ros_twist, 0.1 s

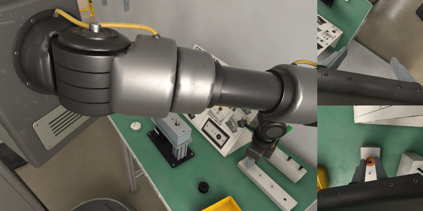R 457 -511 868, 0 0 -100, 99 -16 0, 23. L 582 188 1256, 0 0 -100, 0 100 0, 110. Base. Camera -92 -473 1554, 61 41 -68, 55 -83 0

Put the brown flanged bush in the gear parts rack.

right_twist: {linear: {x: 0.003, y: 0.000, z: -0.014}, angular: {x: 0.00, y: 0.00, z: 0.00}}
right_gripper: {position: 0.000}
left_twist: {linear: {x: 0.000, y: 0.000, z: 0.000}, angular: {x: 0.00, y: 0.00, z: 0.00}}
left_gripper: {position: 0.110}
cmd_vel: {linear: {x: 0.000, y: 0.000}, angular: {z: 0.00}}
